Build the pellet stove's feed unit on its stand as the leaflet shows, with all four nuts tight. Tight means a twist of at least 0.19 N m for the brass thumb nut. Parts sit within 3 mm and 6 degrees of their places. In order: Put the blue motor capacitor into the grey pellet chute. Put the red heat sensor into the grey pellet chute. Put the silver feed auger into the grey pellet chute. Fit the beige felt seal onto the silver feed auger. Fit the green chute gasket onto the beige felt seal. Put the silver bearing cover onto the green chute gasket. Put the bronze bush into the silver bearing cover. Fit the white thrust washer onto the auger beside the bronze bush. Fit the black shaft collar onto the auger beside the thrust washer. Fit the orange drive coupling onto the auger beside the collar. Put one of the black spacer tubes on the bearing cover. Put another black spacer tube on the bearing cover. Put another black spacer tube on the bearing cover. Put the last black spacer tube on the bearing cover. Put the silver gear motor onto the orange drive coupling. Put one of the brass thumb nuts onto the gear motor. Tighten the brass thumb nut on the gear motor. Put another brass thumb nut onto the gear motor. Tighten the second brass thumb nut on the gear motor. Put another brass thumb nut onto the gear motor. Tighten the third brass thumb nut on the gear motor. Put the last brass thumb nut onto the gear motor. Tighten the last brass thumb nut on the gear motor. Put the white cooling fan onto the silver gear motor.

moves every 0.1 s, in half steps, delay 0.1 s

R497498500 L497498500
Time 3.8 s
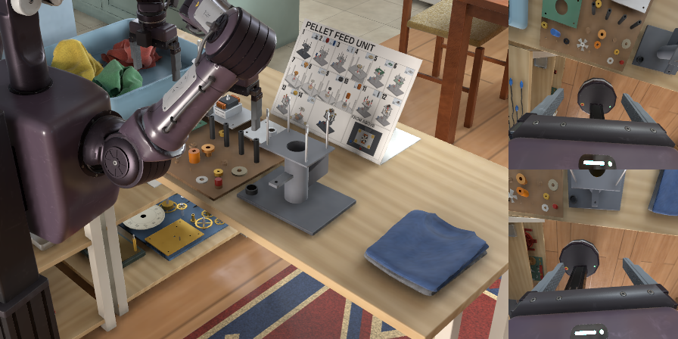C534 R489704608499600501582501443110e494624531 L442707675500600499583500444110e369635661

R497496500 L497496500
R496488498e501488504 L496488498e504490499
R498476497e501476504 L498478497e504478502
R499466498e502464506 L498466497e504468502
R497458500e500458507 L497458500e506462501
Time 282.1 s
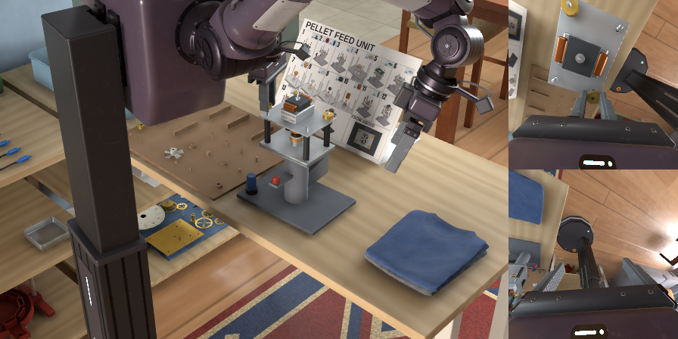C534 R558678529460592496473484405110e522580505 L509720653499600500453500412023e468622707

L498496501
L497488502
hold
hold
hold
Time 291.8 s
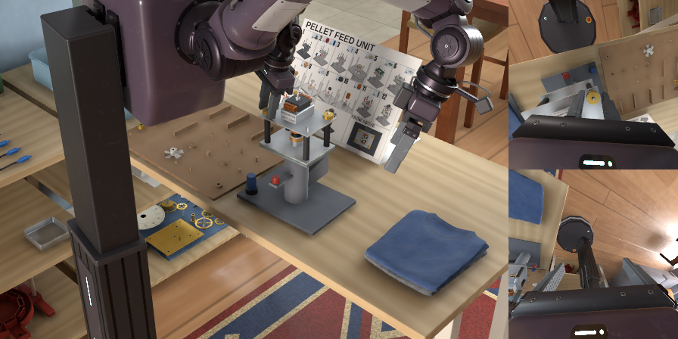C534 R558678529460592496473484405110e522580505 L508724652484598509442483580032e480618697

L500502503518398491500e505494494
L500502503517398493500
L498502504518398491500e505496494
L499502506518398491500
L502502506518398491500e501506502
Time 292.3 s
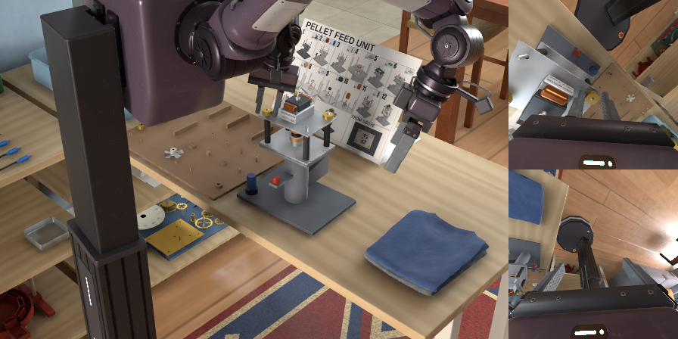C534 R558678529460592496473484405110e522580506 L508724653484598509401484496031e480618696

L500502503518398491500e503498498
L497502502518398491500e505496494
L494502502518402491500
L493500500514414492500e504496495
L496498501510436493478
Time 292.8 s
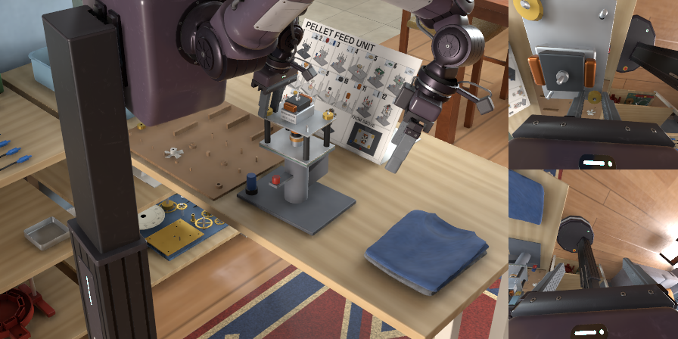C534 R559678529460592496473484405110e522580505 L509724653483598509443498418032e481617696

L497498500502490499500
L499500498494542505500e507488490
L498500501488576507500
L500498503485594506500
L500498503482600509500e505476486
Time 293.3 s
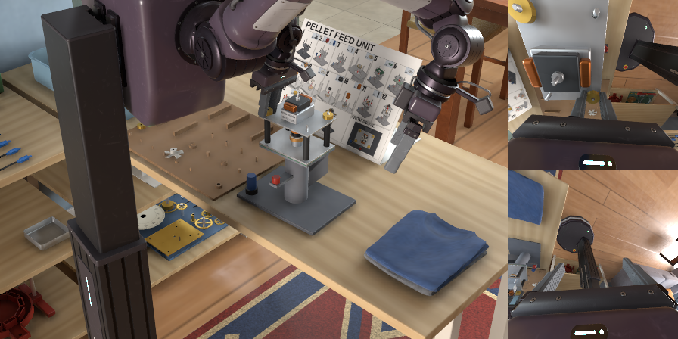C534 R558678529460592496473485405110e522580505 L508724653483598510417492445023e481614695

L500500503483602510500
L500502500483604510500
L500502500481604511500e507478480
L499502498481604511500
L498502497483602510500
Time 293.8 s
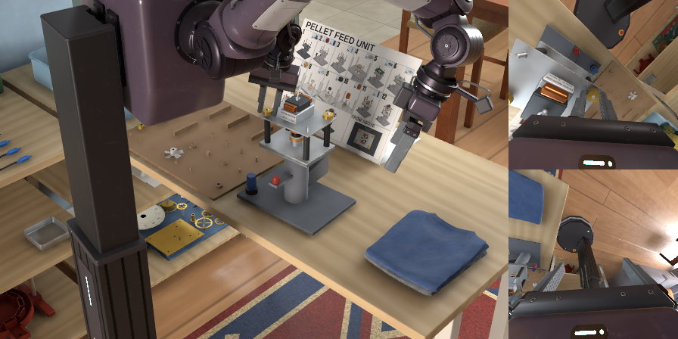C534 R559678529460592496473484405110e522580506 L509724653484598510409482538024e482607690

L496502498483602510500
L495502496483604510500e504494492
L493502498481604511500
L493502498481604511500e503504500
L492502499483604510500
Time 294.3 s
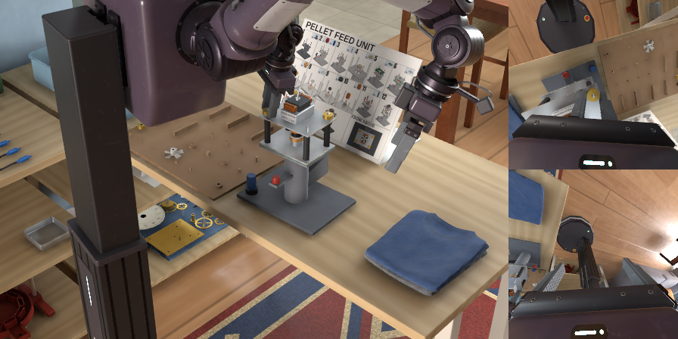C534 R559678529460592496473484405110e522580505 L509724653484598509481488598024e483605688

L491502502483602510500e502508503
L491500502483602510500e501506502
L491500504483602510500e502504499
L491500504483602510500e502502499
L492498506484602512500e504498495
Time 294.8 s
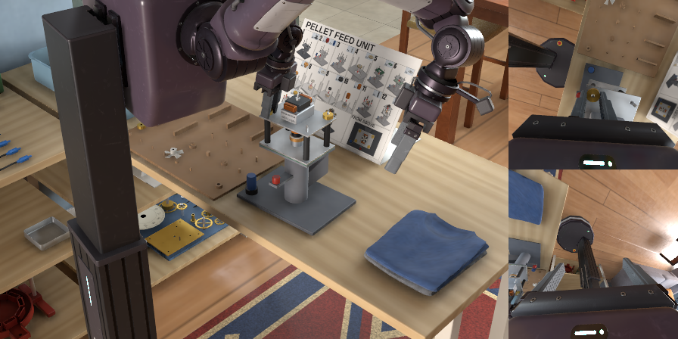C534 R559678529460592496473484405110e522580505 L509724652485598508570505571023e483605688

L492498506484602512500e503502498
L495500506484600512515e503500498
L495500506486586511508e503508500
L495502506489568508500e503508500
L496502505493540508500
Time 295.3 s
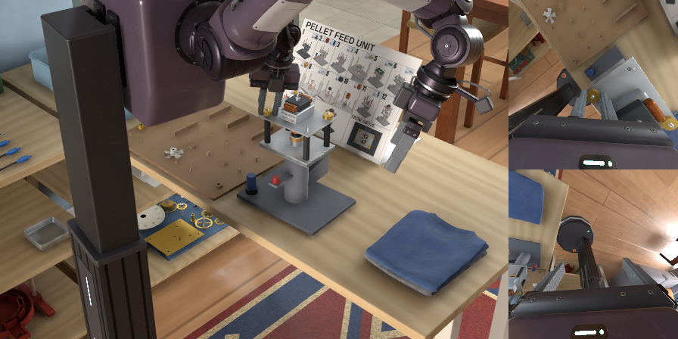C534 R559678529460592496473484405110e522580505 L508724652485599508599516496024e483605689

L496502505
hold
hold
hold
hold
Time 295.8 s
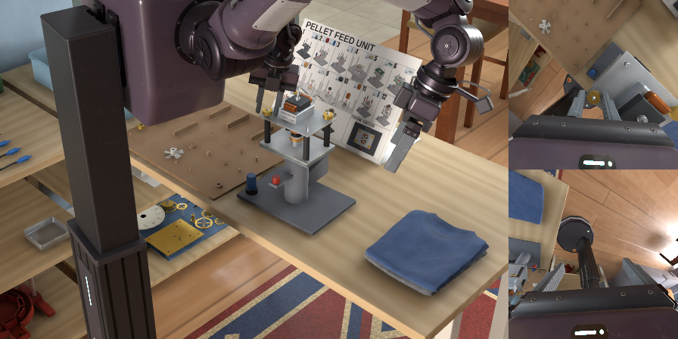C534 R559678529460592496473484405110e522580506 L508723653483598508598518489031e483605688

hold
L500504500505474496500
L501504502510444493500
L501504504514420492500
L499504506517404493500
L496502505518398491500
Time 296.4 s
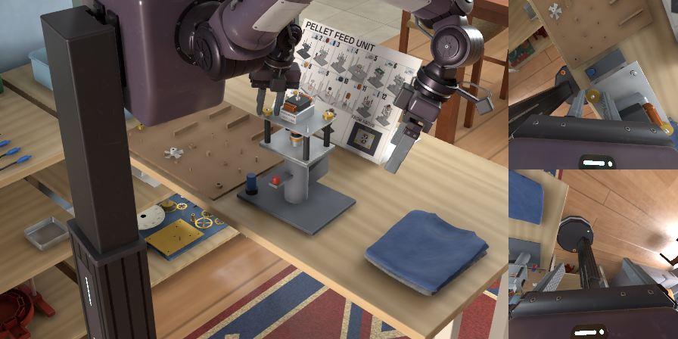C534 R559678529460592496473485405110e522580505 L509724652484598508593513534031e482609691

L494502505518398491500
L494500502517398490500
L497500500517398490500e500522507
L498498497517400490500
L497498500517400490500
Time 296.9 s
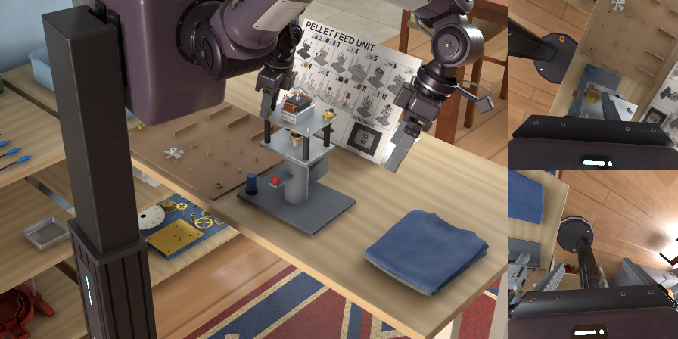C534 R558678529460592496473484405110e522580505 L508724653484598509524495597032e481615695

L497500500516400491500
L497502500516398491500e503506498
L501502504517398490500e504496495
L502504506518398491500
L502504506518398491500e505498494
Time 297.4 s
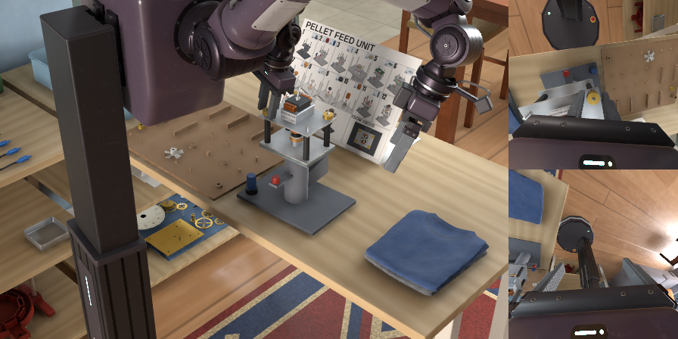C534 R558678529460592496473484405110e522580505 L508723652484598509435483574031e480618697

L499504506518398491500
L495504504518400491500e503508500
L494504505517398493500e505500494
L496504505517398493500e505498494
L496504505517398493500e503506498
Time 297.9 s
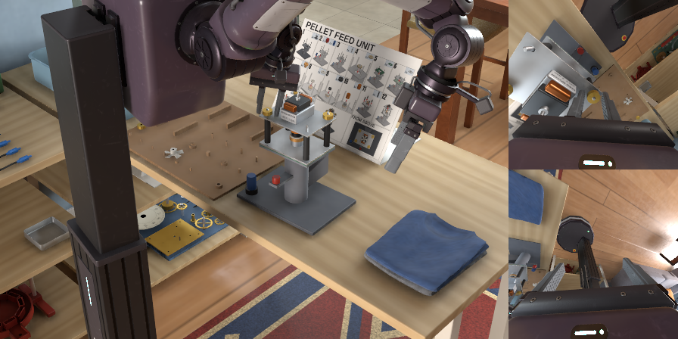C534 R558678529460592496473484405110e522580505 L509724653484598509402485486031e480617696

L496504505518398491500e507498492
L496502505517400493500
L495500504515414494500
L496500501511438494478e503502498
L496500498502488499500
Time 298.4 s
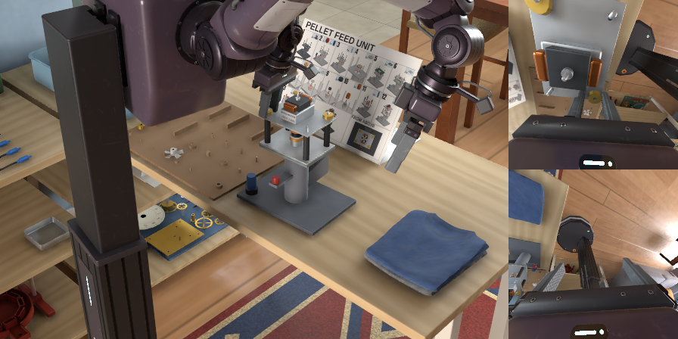C534 R559678529460592496473484405110e522580505 L509724653483598509448499415032e480619697

L496498498492542503500e506482488
L497498500488576507500
L498498504484594509500
L498500501482602509500e505478486
L500500500482604509500
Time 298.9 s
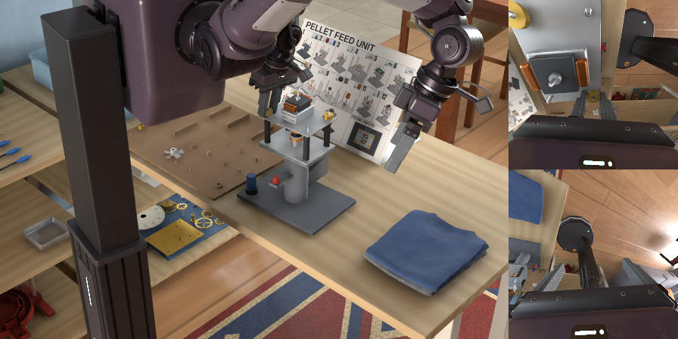C534 R558678529460592496473484405110e522580505 L508724653483598510413490452024e481613694

L499502498481604511500
L498502497482604513500e510478480
L496502495481604511500
L495502496481604511500
L494502495483604510500e509476476
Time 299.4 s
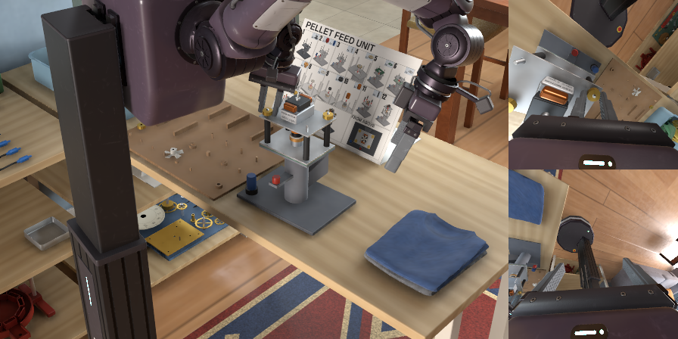C534 R559678529460592496473484405110e522580505 L509724653484598509413482547024e482607690

L492502496483604510500e508488484
L490502497484604512500e507500492
L489502498482602513500e503506500
L488502501482602513500e503504498
L488502501483604510500e504500495
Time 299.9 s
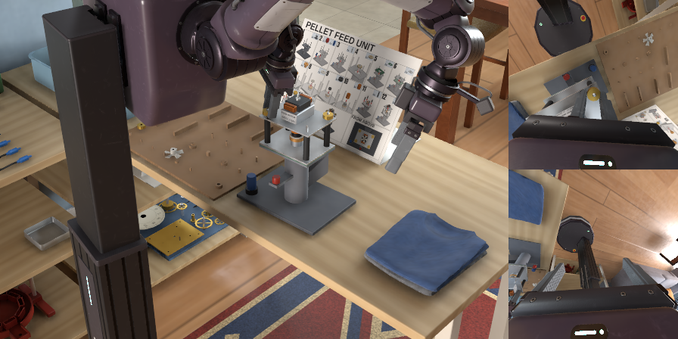C534 R559678529460592496473484405110e522580505 L510724652485598509491490599023e483605688

L488500504483602510500e503504498
L489500506484602512500e504498495
L490500507484602512500e503504498
L492502509484602512500e503502498
L493502510484602512500e502508503
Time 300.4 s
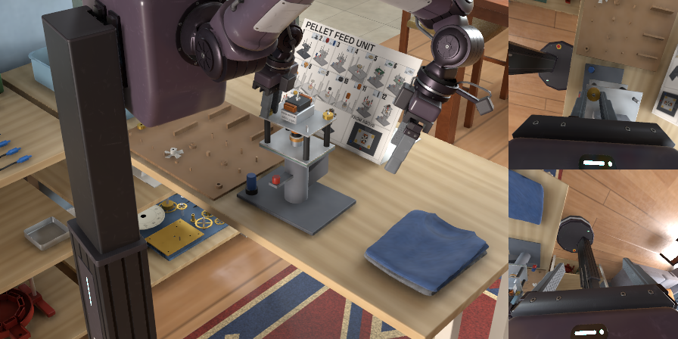C534 R559678529460592496473485405110e522580505 L509724651485599508577506564023e483604688

L493502510484598512514e503504498
L496502511487586510509e504496492
L497502510490570507500e504508499
L497502510495540506500e504514505
hold
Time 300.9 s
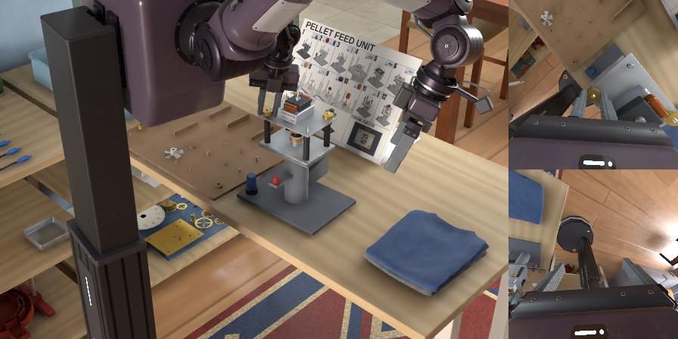C534 R558678529460592496473484405110e522580506 L508724652484598508598516491025e482605689

hold
hold
L500504503
hold
hold
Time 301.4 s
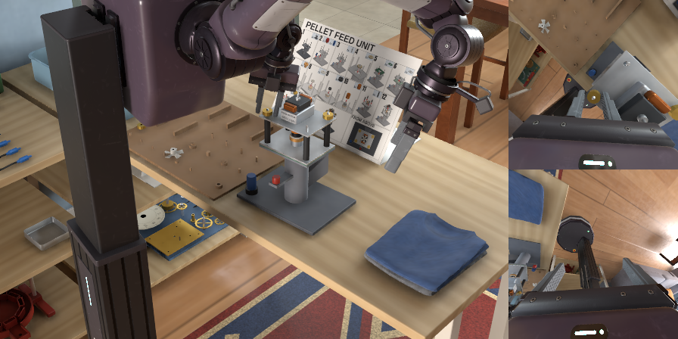C534 R558678529460592496473484405110e522580506 L508724653483598508598518489032e483605689

L500504503506472498500
L500504503511442494500
L499504506514420492500
L498504507518406491500
L496504505518398491500
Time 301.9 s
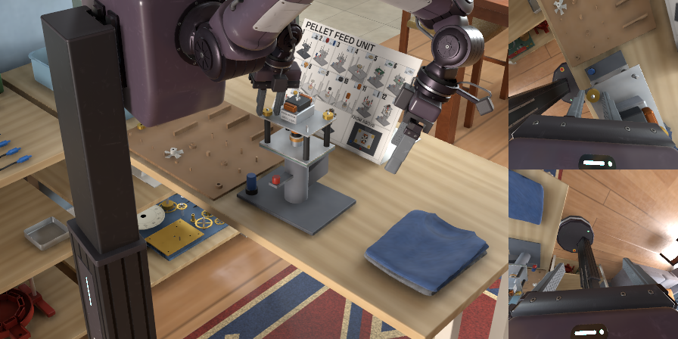C534 R559678529460592496473484405110e522580505 L509724652484598508590511543032e482610692

L496502505518396491500
L494500505518398491500e498520511
L496500501517400490500e500520507
L498500497517398490500
L499500498516398491500
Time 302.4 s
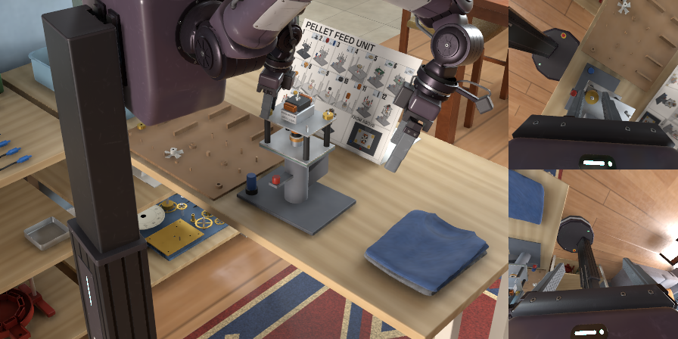C534 R558678529460592496473484405110e522580505 L508724653484598509515494599033e481616696

L498500501516400491500e500516503
L501502502518400491500e505496494
L501502504518398491500
L504504505520398490500e505500496
L501504504518398491500e505494494
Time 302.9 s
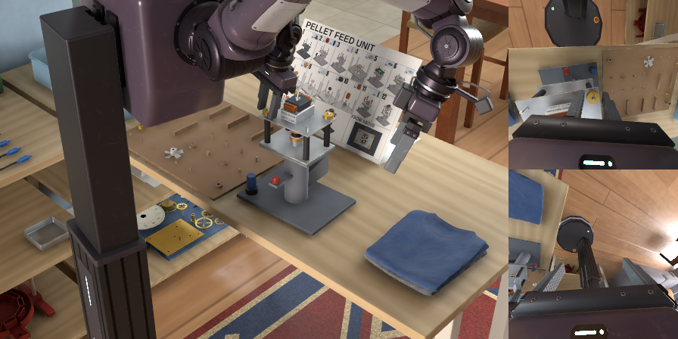C534 R558678529460592496473484405110e522580506 L509723652484598509428482567032e481617696

L498506507518398491500
L496504505518398491500e501506502
L495504506518398491500e503498498
L496506505518398491500e503506500
L496504505517398493500e505500494
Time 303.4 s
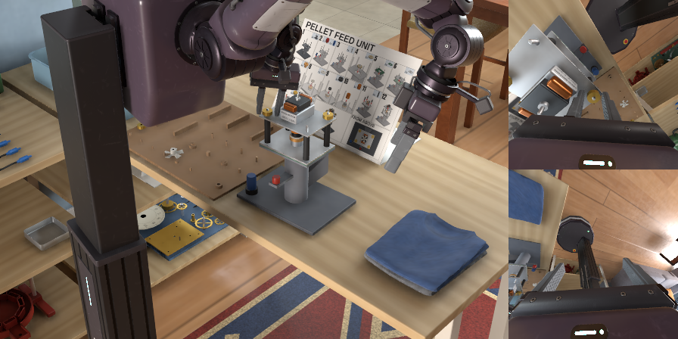C534 R559678529460592496473484405110e522580505 L509724652484598509404487477032e480618697

L496504505518398494500e505498496
L494502505518400494500
L494502502515414494500e505502496
L496500501511438494478e507488490
L496500501502490499500
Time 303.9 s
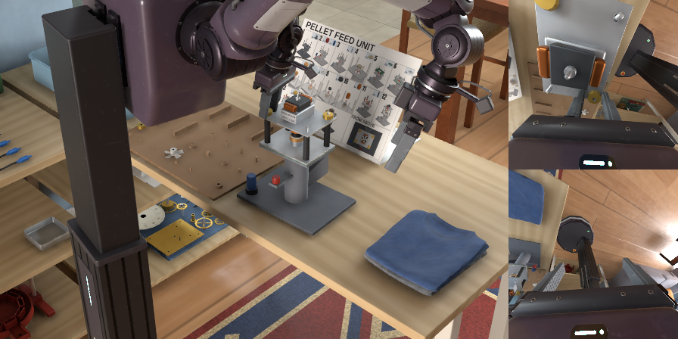C534 R559678529460592496473484405110e522580505 L509724653483598509452500412033e481617696

L496498498492540503500
L497498500488576507500e506480488
L498500501484594509500
L500500503482600509500
L500502500482602509500e505476484
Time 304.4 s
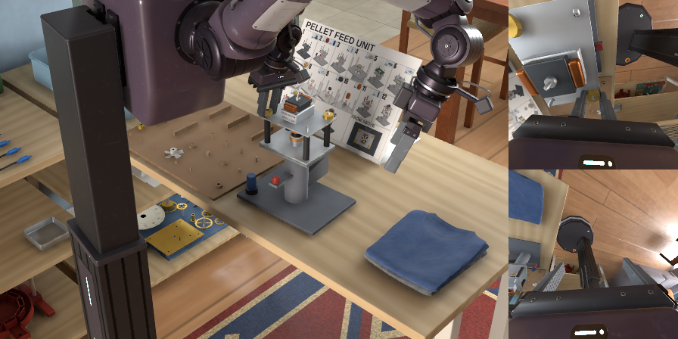C534 R558678529460592496473484405110e522580505 L508724653483598510408488462024e481613694

L499502498483604510500
L499502496481604511500
L498504494481604511500e511480477
L495504494481604511500
L494504495481604511500e508492487
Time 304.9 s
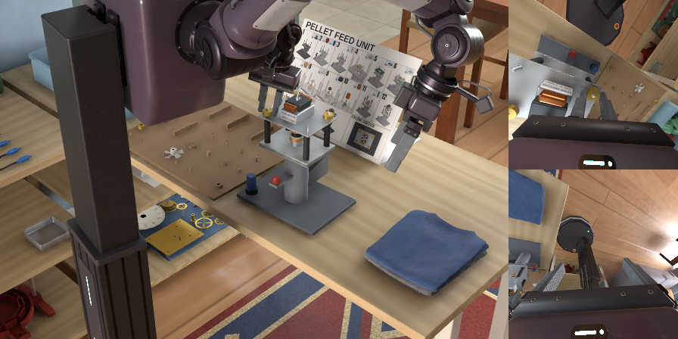C534 R559678529460592496473484405110e522580505 L509724654485598510418482554024e483605689

L494504495481604511500e505502494
L491504494481606511500e505500494
L489504496482606513500e504506499
L488504497482604513500
L487502500482602513500e503506500
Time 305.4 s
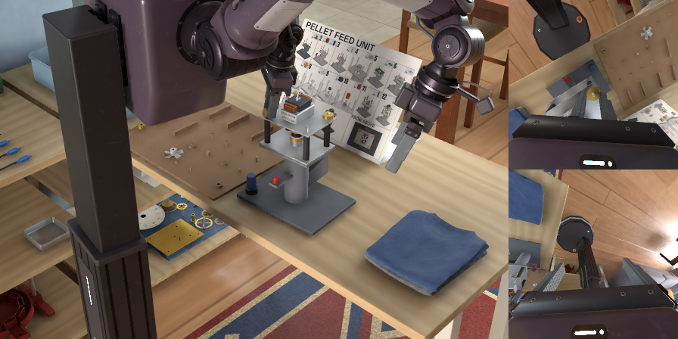C534 R559678529460592496473484405110e522580505 L510724653485598509500491600023e483604688

L487502502484602512500e503502498
L486502505483602510500e501506502
L488502507484604512500e503504500
L489500508484602512500e503506500
L490500510484602512500e503502498
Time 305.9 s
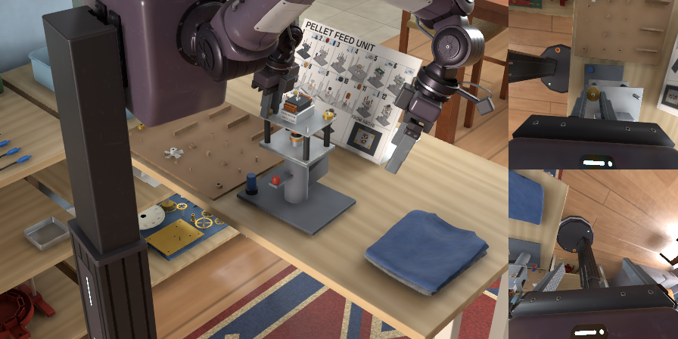C534 R559678528460592496473484405110e522580505 L509724652485599509582507557024e483605688

L492502509484600512515e506496491
L494502509487588512508e506504495
L496502508490570510500e504508499
L495504506495540506500
hold
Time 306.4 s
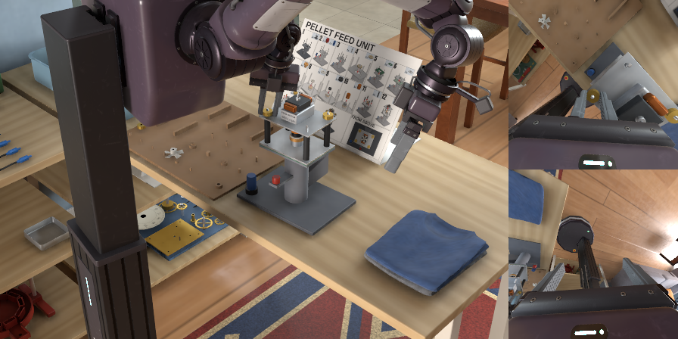C534 R559678529460592496473484405110e522580505 L508724652485599507598516490024e482605689

L495504506502504503500
hold
L502504506501500502500
hold
hold
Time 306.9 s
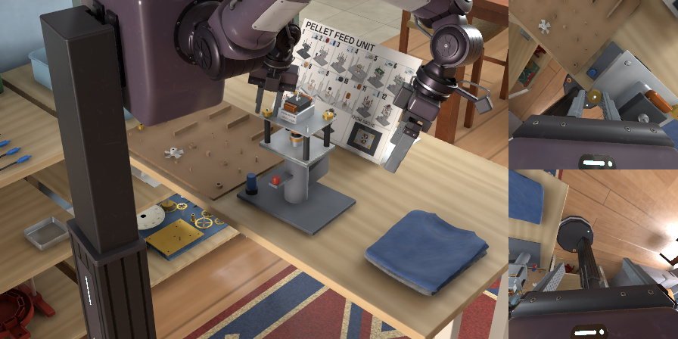C534 R558678529460592496473484405110e523580506 L508724653483598508598518488031e483604688

hold
hold
L502504503505472496500
L502504503511442494500
L501506504516418491500
L498506507518404491500
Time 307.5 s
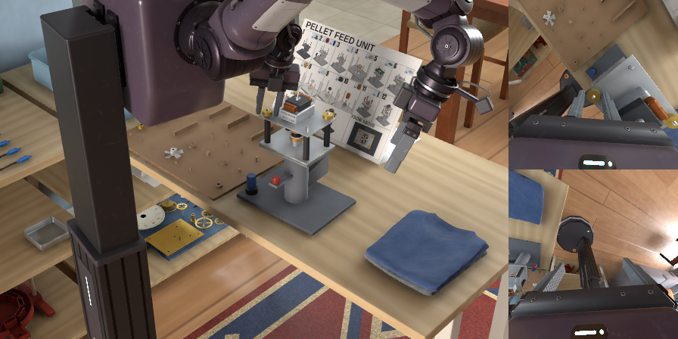C534 R559678529460592496473484405110e523580505 L508724652483598507597515516031e483607690

L496504508518398491500
L496504508518396491500
L494502505518398491500e500524510
L496500501518400491500e502520506
L496500498518398491500
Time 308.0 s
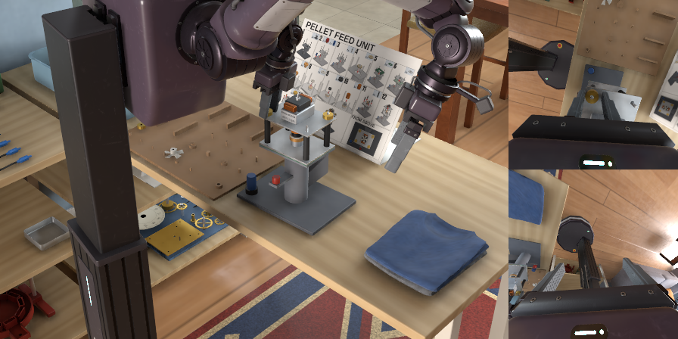C534 R559678529460592496473484405110e522580505 L508724653484598509543499590032e481614695

L499500498517398490500
L500502500517400490500
L501504502517400490500e503516500
L504504505517398490500e504496495
L504506505517398490500
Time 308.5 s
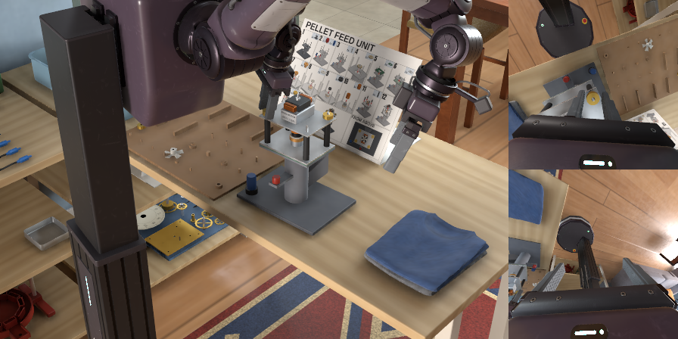C534 R558678529461592496473485405110e523580506 L508724652484598509451484586032e480618697

L502506506518398491500e503500498
L500506510518396491500e506492491
L498504507520396493500
L496504505520398493500e506502495
L496506505518398491500e505498496
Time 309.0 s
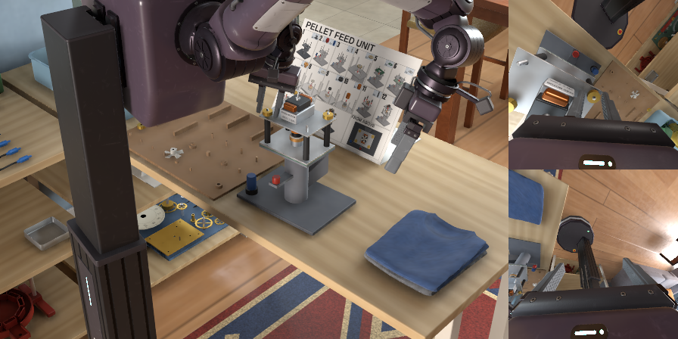C534 R559678529460592496473484405110e522580506 L509723652484598509402483506031e481617696

L498506507518398491500
L495504506517398493500e503502498
L495504506517400493500e505498494
L494502505515414494500e505510496
L494500502511436494479e503504498
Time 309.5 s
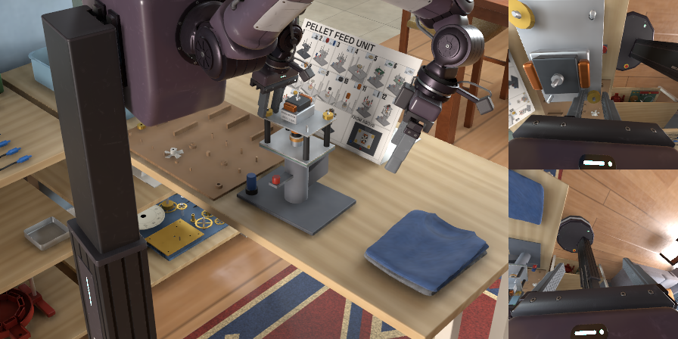C534 R559678529460592496473484405110e522580505 L509724653483598509437497422032e480618697

L496500501502488499500
L497500500494542505500
L499500498488576507500e506478488
L498500497483594507500
L500500500483602510500
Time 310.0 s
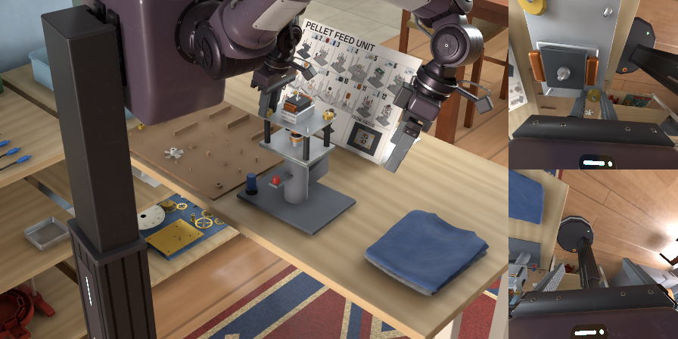C534 R558678529460592496473484405110e522580505 L508724653484598510423494437024e481614695

L499502498481604511500e507480485
L499504496480604513500
L498504494480604513500
L495504494480604513500e509478478
L492504493481604511500e509476476
